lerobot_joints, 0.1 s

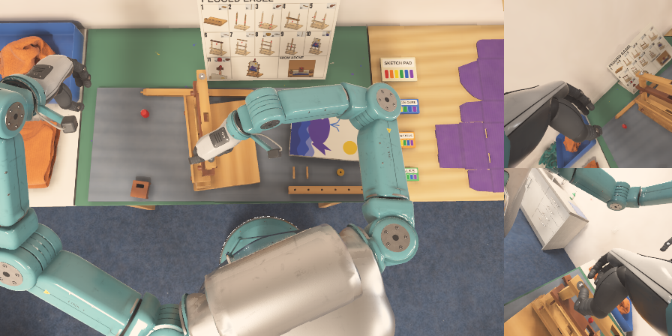R joints 86 28 -65 113 93 -64 -8, 389 37 326, 5 20 -98, -1 98 20, 13, tips 18 27 107, 18 67 108, 6 43 74. L joints 114 37 -62 74 85 -95 13, 561 223 508, 0 0 -100, -91 42 0, 33, tips 15 -23 125, 24 -70 125, 7 -71 126. Torso joints 330. Base. Camera 188 13 1154, 16 -7 -98, -38 -93 0
{"right_j1.pos": 86.3, "right_j2.pos": 27.5, "right_j3.pos": -65.0, "right_j4.pos": 112.7, "right_j5.pos": 93.0, "right_j6.pos": -63.8, "right_j7.pos": -8.4, "right_grip.pos": 14, "right_thumb_x.pos": 17.8, "right_thumb_y.pos": 27.2, "right_thumb_z.pos": 106.9, "right_index_x.pos": 17.5, "right_index_y.pos": 67.0, "right_index_z.pos": 108.1, "right_middle_x.pos": 6.3, "right_middle_y.pos": 43.3, "right_middle_z.pos": 73.6, "left_j1.pos": 114.0, "left_j2.pos": 37.0, "left_j3.pos": -62.2, "left_j4.pos": 74.1, "left_j5.pos": 84.6, "left_j6.pos": -94.9, "left_j7.pos": 13.2, "left_grip.pos": 34, "left_thumb_x.pos": 15.5, "left_thumb_y.pos": -22.9, "left_thumb_z.pos": 124.6, "left_index_x.pos": 23.8, "left_index_y.pos": -70.1, "left_index_z.pos": 125.2, "left_middle_x.pos": 6.8, "left_middle_y.pos": -71.0, "left_middle_z.pos": 125.7, "t1.pos": 329.8, "forward.pos": 0.0, "left.pos": 0.0, "turn_left.pos": 0.0}

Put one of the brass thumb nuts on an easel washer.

{"right_j1.pos": 86.6, "right_j2.pos": 31.9, "right_j3.pos": -62.6, "right_j4.pos": 112.2, "right_j5.pos": 96.5, "right_j6.pos": -66.3, "right_j7.pos": -10.0, "right_grip.pos": 14, "right_thumb_x.pos": 17.8, "right_thumb_y.pos": 26.8, "right_thumb_z.pos": 106.9, "right_index_x.pos": 17.7, "right_index_y.pos": 67.4, "right_index_z.pos": 108.1, "right_middle_x.pos": 6.3, "right_middle_y.pos": 43.5, "right_middle_z.pos": 73.3, "left_j1.pos": 114.1, "left_j2.pos": 36.9, "left_j3.pos": -62.2, "left_j4.pos": 74.1, "left_j5.pos": 84.6, "left_j6.pos": -94.9, "left_j7.pos": 13.3, "left_grip.pos": 35, "left_thumb_x.pos": 15.6, "left_thumb_y.pos": -23.4, "left_thumb_z.pos": 124.7, "left_index_x.pos": 23.8, "left_index_y.pos": -70.8, "left_index_z.pos": 125.1, "left_middle_x.pos": 6.8, "left_middle_y.pos": -70.9, "left_middle_z.pos": 125.7, "t1.pos": 329.8, "forward.pos": -0.1, "left.pos": -0.1, "turn_left.pos": 0.0}
